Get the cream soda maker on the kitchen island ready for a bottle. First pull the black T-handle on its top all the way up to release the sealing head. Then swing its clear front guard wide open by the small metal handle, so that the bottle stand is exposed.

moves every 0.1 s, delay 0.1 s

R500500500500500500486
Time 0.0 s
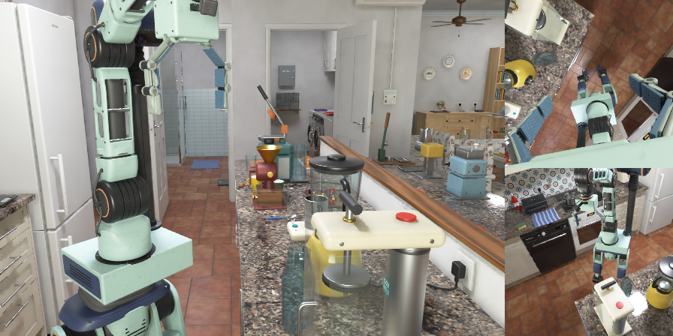C514 R471515428500600500435500424138e416485484

R509502499500503499500
R522505498501507498462
R538508496502511498500
R551512494502515497460
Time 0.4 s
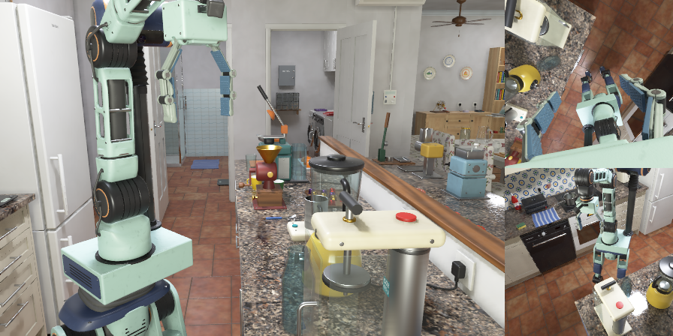C514 R480516427502600502428503431099e420485481

R559514493502517495473
R559515493502518495465
R558516493502518495500
R558518493502518494500
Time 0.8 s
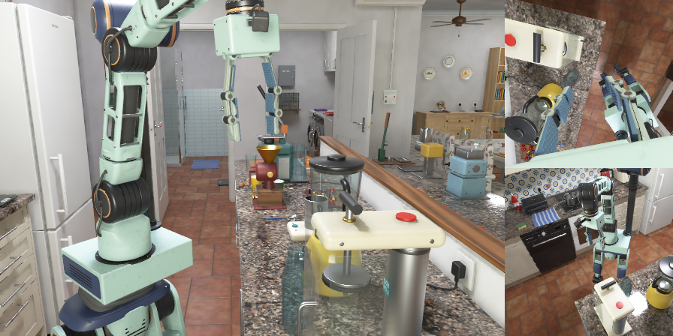C514 R506523424508600504412509453055e435488471

R557519494501518494500
R555520494501518495500
R551523494502517495500
R543525495502515495500
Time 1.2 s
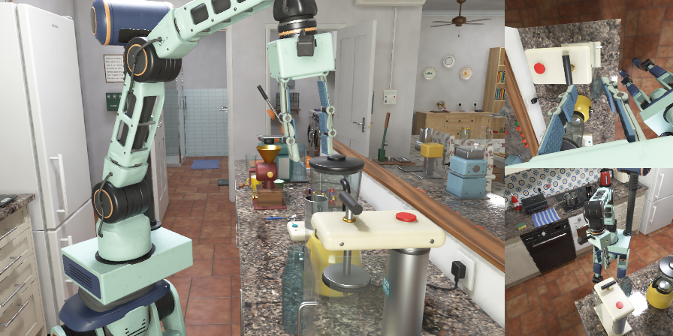C514 R530532422515599504404516478050e449494464

R529523497501512495500
R518521499500509496500
R509515499500506497500
hold
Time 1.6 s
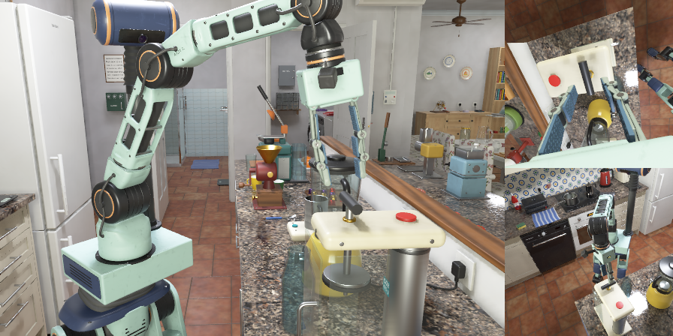C514 R538541421520598502402520491050e452496464

R500500500
hold
hold
R502506500
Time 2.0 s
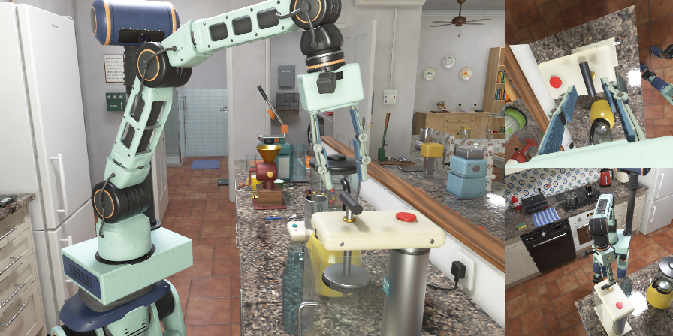C514 R539541421521598502403521492050e451495464

R504514500500500500492
R505521500
R506523499500500500490
R505521499
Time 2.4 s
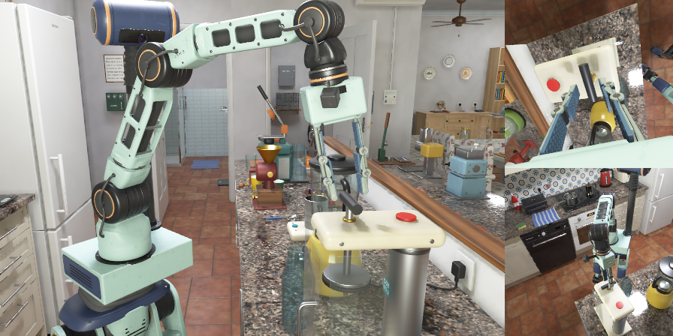C514 R541548421521598502403521493040e451495465

R504515500500500500463
R502508500
R501503500
hold
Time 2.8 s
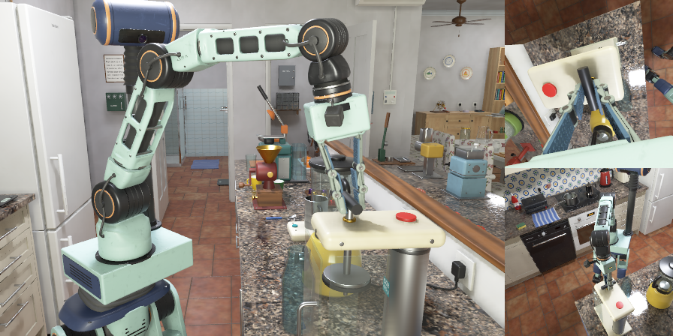C514 R542554421521598502402521493019e452496464

hold
R501493500
R501485500
R501475500
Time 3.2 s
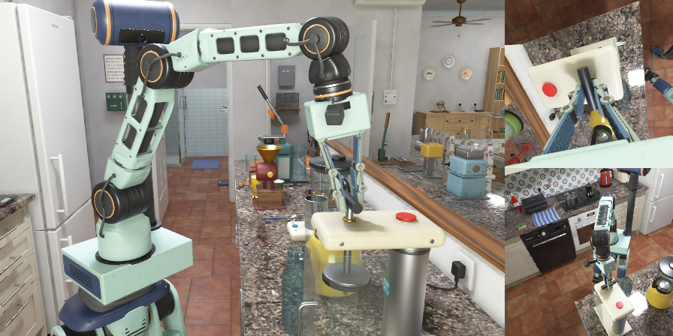C514 R542551421520598502402520493019e453496464

R501471499
R501473499
R502478499
R502482499
